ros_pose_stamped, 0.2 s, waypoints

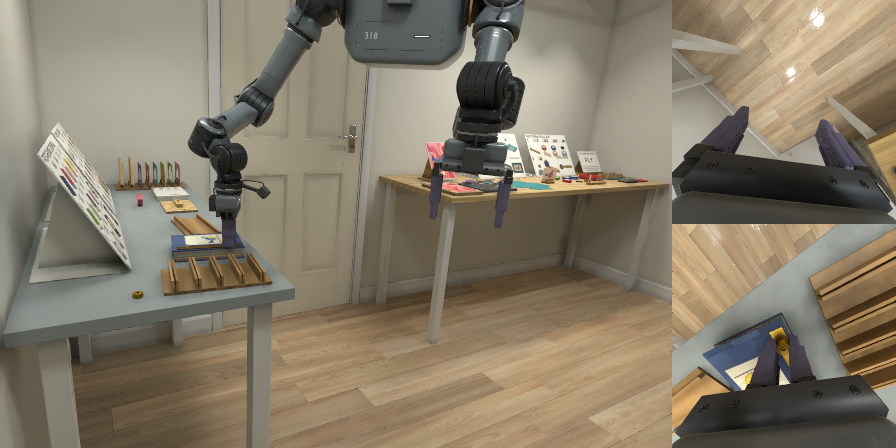R 386 -326 44, 0 0 -100, 91 40 0, 18. L 565 234 227, 0 0 -100, 0 100 0, 94. Base. Camera 1318 238 397, -92 -28 -27, -31 95 6
right_pose: {position: {x: 0.3858, y: -0.3263, z: 0.0436}, orientation: {x: 0.546, y: 0.838, z: -0.002, w: 0.000}}
right_gripper: {position: 0.0183}
left_pose: {position: {x: 0.5655, y: 0.2336, z: 0.2271}, orientation: {x: 0.000, y: 1.000, z: 0.000, w: 0.000}}
left_gripper: {position: 0.0940}
base: {forward: 0.0000, left: 0.0000, turn_left: 0.000}

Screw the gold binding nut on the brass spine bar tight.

right_pose: {position: {x: 0.3855, y: -0.3251, z: 0.0437}, orientation: {x: 0.529, y: 0.848, z: -0.002, w: 0.001}}
right_gripper: {position: 0.0001}
left_pose: {position: {x: 0.5650, y: 0.2341, z: 0.2269}, orientation: {x: 0.000, y: 1.000, z: 0.000, w: 0.000}}
base: {forward: 0.0000, left: 0.0001, turn_left: 0.000}
